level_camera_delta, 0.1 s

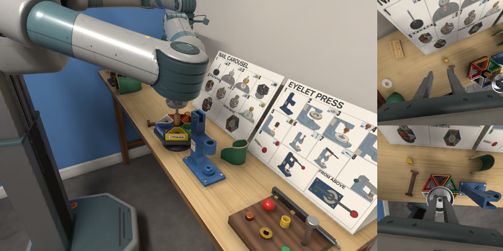R -38 387 817, 0 100 0, 40 0 -91, 19. L -11 347 1065, 0 100 0, 24 0 -97, 45. Base. Camera 574, 0 52 86, 100 -1 0

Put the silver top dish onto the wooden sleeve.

R499502500500500500481 L500500500 B500500500
